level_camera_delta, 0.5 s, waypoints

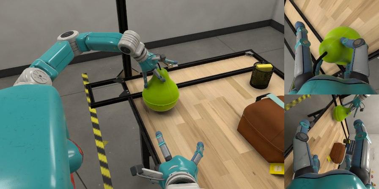R 54 506 367, 0 53 85, 88 -41 25, 126, tips 0 -73 123, 72 0 123, 0 72 123, -72 0 123. L 50 606 877, 56 82 15, 26 0 -97, 60, tips 0 36 122, 82 0 120, 0 -37 122, -82 0 120. Camera 780, -3 63 78, 100 5 0

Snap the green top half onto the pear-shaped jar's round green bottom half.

R501501501500500500500 L500492501499500502485t500475491i504500497m500538483r496500497
